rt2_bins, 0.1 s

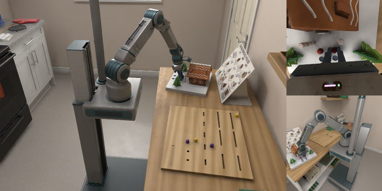R 433 418 40, 24 -6 -97, -24 -97 0, 18. Base. Camera 359 -1272 984, -10 83 -55, 99 11 -1

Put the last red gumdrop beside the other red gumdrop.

0 128 128 128 128 128 128 182 128 128 128
